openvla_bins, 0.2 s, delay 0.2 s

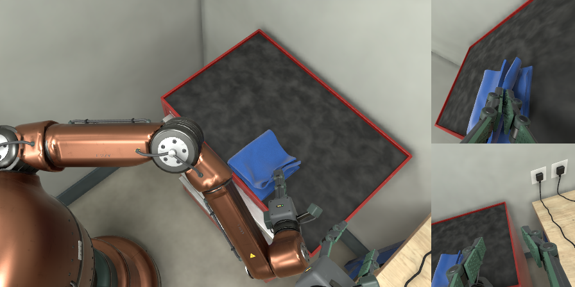R 279 202 714, 57 -30 76, 69 68 -24, 66. L 182 96 1015, 5 -61 79, 37 75 55, 4. Camera 1177, 0 -43 -90

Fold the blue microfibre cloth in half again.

128 128 128 128 128 128 122 128 128 128 128 128 128 0
